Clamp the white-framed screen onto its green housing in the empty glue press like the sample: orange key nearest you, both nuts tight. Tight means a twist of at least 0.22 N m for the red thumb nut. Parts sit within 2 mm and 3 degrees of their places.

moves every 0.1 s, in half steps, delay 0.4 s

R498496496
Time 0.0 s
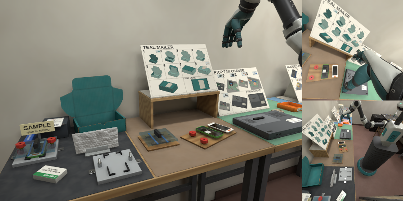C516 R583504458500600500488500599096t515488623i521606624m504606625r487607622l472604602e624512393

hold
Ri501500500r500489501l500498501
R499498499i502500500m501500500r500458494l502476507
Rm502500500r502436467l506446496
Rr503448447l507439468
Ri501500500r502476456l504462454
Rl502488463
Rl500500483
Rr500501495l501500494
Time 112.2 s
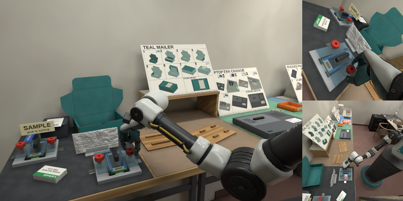C516 R480596411500600500420500560027t515518625i515575625m506544574r490540566l479539559e554577348

hold
Rt500506499i500496500
hold
Rt500505500
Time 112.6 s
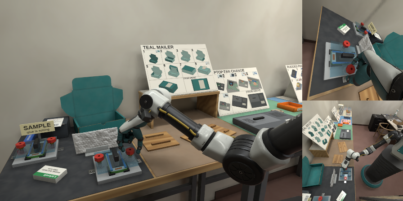C516 R480596412500600500402500521027t515518625i515575625m506544574r490540566l479539559e559573357

Rt500503500i500496500
Rt500503500
Rt500504500i500496500
Ri500496500
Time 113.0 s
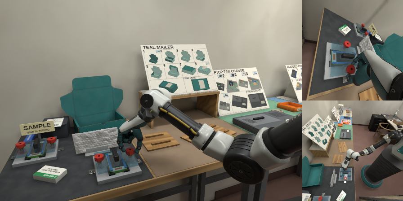C516 R480596412499600500402499520020t515523624i516572625m506544574r490540566l479539559e559572358

Rt500504499i500495499
Rt501517495i502483495m500500498r500500498l500500498
Rt503528490i504472490m500500497r500500497
Rt503531488i505469488m500500497l501500497
Rt503532487i505469487m500500497r500500497
Rm500500497r500500497l501501498
Rm500500497l501501498
Rm500500497r500500497l500500498
Ri506469487m500500497l500500498
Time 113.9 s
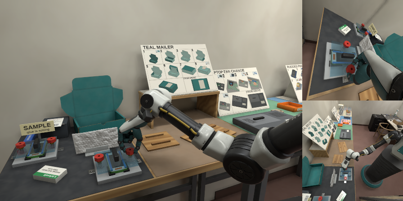C516 R480596412499600500402499520014t515527624i515567625m506544571r490540563l479539557e559572358

hold
Rm500500497r499501498l500501498
hold
R500494497
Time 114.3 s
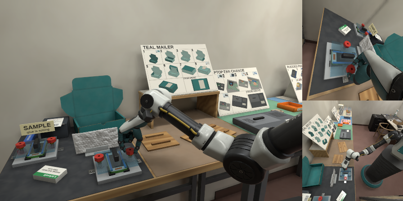C516 R480596412499600500402499520013t515528624i515567625m506544567r491540560l479540554e559572358

Rm500501499r500501499l500501499
hold
hold
R500494497500514500500r500501499
R500494497500528500500
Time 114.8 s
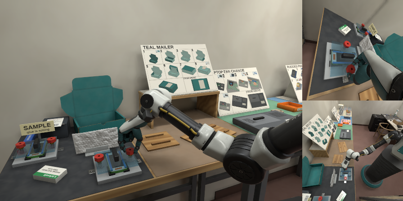C516 R480596412499600500402499520014t515528624i515567625m506544563r490541557l478541552e559572358

R500494497501538499500
R501496499501540499500
R500496500501540499500
R501496501500540500500
R503496500500540500500t511532488i505470488r500501500
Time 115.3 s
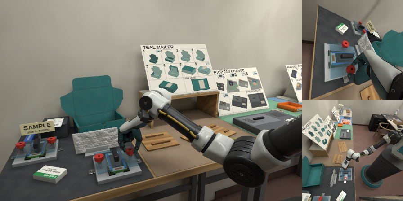C516 R479596411499600500405500531014t513528624i515567625m506545563r490542556l478542551e559573356

R503496500501540499500
R504496501501532499500
R504494501501522499500t514532487i504471488
R504494501501516499500t516533487
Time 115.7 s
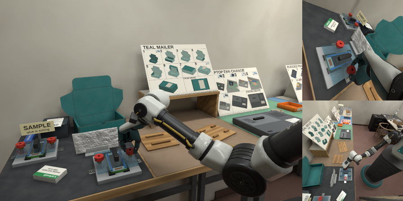C516 R479596411499600499416500554013t508527623i516566625m506545563r490542556l478542551e556576351

R506496500501514499500
R506494500501516499500
R504494501501516499500t518533487
R500496497500498500500
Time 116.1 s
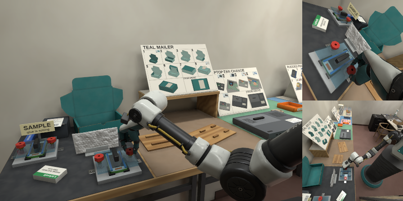C516 R479596411499600500426500568013t507527623i517566625m506545563r490543556l478542551e554577347

hold
R503496497t519534486i503472488
hold
hold
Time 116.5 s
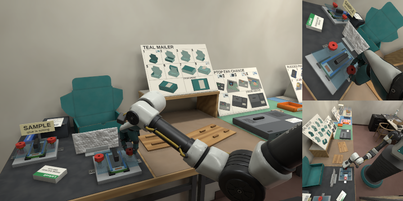C516 R479596411499600500432500574013t507527623i518565625m506545563r490543556l478542551e552577345

Rt514530489i504477491
Rt507513497i501490497
Rt500499500i500501500
Rt500497500i500502500
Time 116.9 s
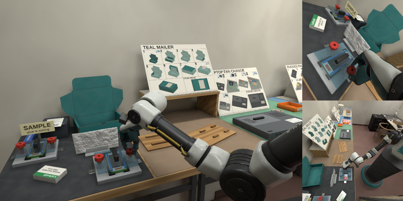C516 R479596411499600500429499570014t509527624i515566624m506545563r490543556l478542551e553577346

Rt501495500i500504500
Rt504490500i500509500m500499504r500499502l500499501
Rt505492500i500510500m500498507r500498506l500498505
Rt505496501i500505501m500498507r500499505l500499504
Ri500500501m500500506r500499503l500499503
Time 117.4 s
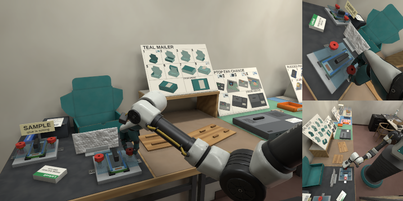C516 R479596411499600500429500571018t508525624i515569625m506545563r490543556l478542551e553577346

R500482497m500501504r500500502l500500502
R500464497t501501500i500498500m500501503
R504442487r500500502l501500502
R509430473m500500501r500500502
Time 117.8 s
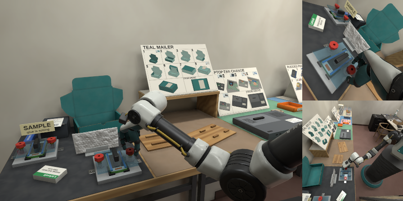C516 R479596411499600500430500571029t514517624i515578625m506543570r490541561l478540555e553577346

R516426454m500500501l500500502
R518432443t500497500i500503500r500500502l500500502
R516446451t500486500i500514500
R508460472t500487500i500513500r500499501
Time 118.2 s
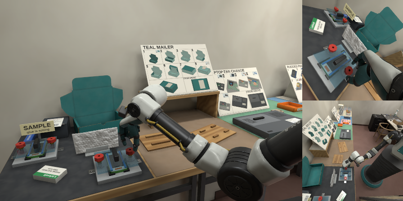C516 R480589410499600500430499571027t515518624i515576626m506544574r490541563l478540557e552576347

R503472489r500499501
R503482494
R503488494
hold
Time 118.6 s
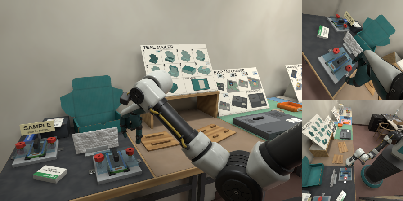C516 R482577402499600500430499571039t515510625i515584626m506544574r490541565l478540559e549576343

R501494496
hold
hold
hold
